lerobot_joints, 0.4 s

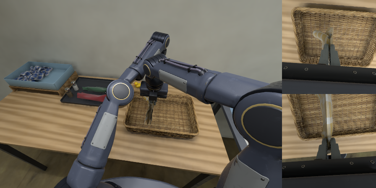R joints -46 32 -12 85 -16 69 41, 454 12 271, 14 -1 -99, -1 -100 1, 8. L joints -20 72 44 14 -60 108 25, 630 8 269, -1 0 -100, -1 -100 0, 2. Torso joints 569. Base. Head 8 45. Camera 53 13 725, 70 10 -71, 14 -99 0
{"right_j1.pos": -46.1, "right_j2.pos": 32.5, "right_j3.pos": -12.1, "right_j4.pos": 85.1, "right_j5.pos": -16.0, "right_j6.pos": 69.0, "right_j7.pos": 41.3, "right_grip.pos": 7, "left_j1.pos": -20.1, "left_j2.pos": 71.6, "left_j3.pos": 44.2, "left_j4.pos": 13.7, "left_j5.pos": -60.3, "left_j6.pos": 108.0, "left_j7.pos": 24.7, "left_grip.pos": 2, "t1.pos": 569.1, "forward.pos": 0.0, "left.pos": 0.0, "turn_left.pos": 0.0, "pan.pos": 8.1, "tilt.pos": 45.0}

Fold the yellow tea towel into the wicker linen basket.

{"right_j1.pos": -46.7, "right_j2.pos": 32.1, "right_j3.pos": -12.0, "right_j4.pos": 85.5, "right_j5.pos": -16.2, "right_j6.pos": 69.0, "right_j7.pos": 41.9, "right_grip.pos": 4, "left_j1.pos": -19.4, "left_j2.pos": 70.6, "left_j3.pos": 44.5, "left_j4.pos": 15.8, "left_j5.pos": -60.0, "left_j6.pos": 107.6, "left_j7.pos": 25.7, "left_grip.pos": 2, "t1.pos": 569.1, "forward.pos": 49.2, "left.pos": -47.9, "turn_left.pos": 0.2, "pan.pos": 8.0, "tilt.pos": 45.1}
